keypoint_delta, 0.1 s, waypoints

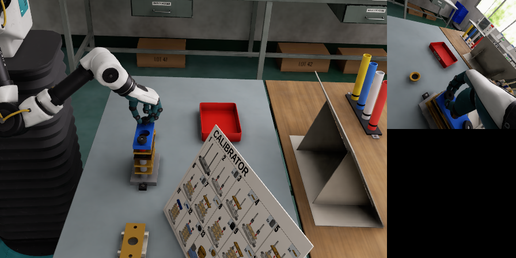R -127 713 1040, 0 100 0, 90 0 44, 19, tips 14 29 124, 23 63 125, 6 63 125, -10 43 56, -22 42 51. Base. Camera 1683, 2 58 81, 100 -3 0

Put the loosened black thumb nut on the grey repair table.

R500499500517499500485499499t502525491i498487496m499487495r500499500l501499501 B500500500
